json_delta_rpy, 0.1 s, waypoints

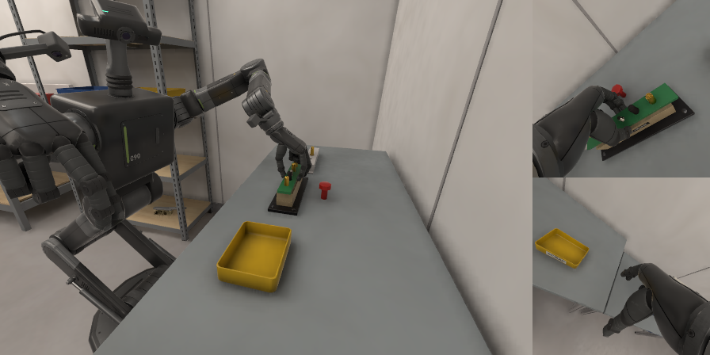R 425 -402 207, 0 0 -100, 100 0 0, 96, tips 15 -12 123, 23 106 124, 6 106 125, -10 40 66, -21 39 60. L 549 103 64, 0 0 -100, -100 -10 0, 31, tips 15 -25 124, 24 -71 126, 6 -71 126, -10 -40 59, -21 -40 53. Base. Camera 726 -554 351, -33 85 -40, 93 36 0

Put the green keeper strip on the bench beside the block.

{"right": {"position": {"x": -0.5, "y": 0.2, "z": -0.2}, "rotation": {"roll": -0.1, "pitch": -0.1, "yaw": 0.0}, "thumb": {"thumb_x": -0.1, "thumb_y": 0.3, "thumb_z": 0.1}, "index": {"index_x": 0.1, "index_y": 0.1, "index_z": 0.0}, "middle": {"middle_x": -0.4, "middle_y": 0.0, "middle_z": 0.0}, "ring": {"ring_x": -0.1, "ring_y": 0.4, "ring_z": 0.6}, "little": {"little_x": 0.2, "little_y": 0.4, "little_z": -0.2}}, "left": {"position": {"x": 0.0, "y": 0.0, "z": 15.0}, "rotation": {"roll": -0.1, "pitch": 0.1, "yaw": 0.1}, "grip": 0.17, "thumb": {"thumb_x": 2.1, "thumb_y": -22.9, "thumb_z": -7.4}, "index": {"index_x": -1.7, "index_y": 14.4, "index_z": -3.5}, "middle": {"middle_x": -0.5, "middle_y": 13.9, "middle_z": -5.0}, "ring": {"ring_x": -1.0, "ring_y": -1.2, "ring_z": -2.4}, "little": {"little_x": 0.0, "little_y": -1.1, "little_z": -2.3}}, "base": {"forward": -0.1, "left": 0.0, "turn_left": 0.0}}
